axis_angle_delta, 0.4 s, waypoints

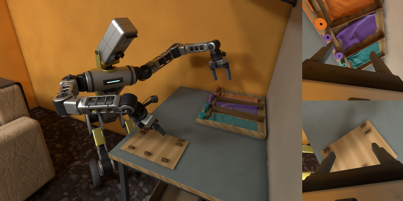R 509 64 850, -14 60 -79, 97 22 0, 100. L 337 629 938, 31 21 -93, 95 1 32, 100. Base. Camera 1123 -258 1321, -81 40 -44, 45 89 -1

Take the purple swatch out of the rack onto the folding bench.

left position: -4.0 -2.1 -0.1; rotation: 0.18 0.31 -0.93 27.8
base: 0.0 0.0 0.0
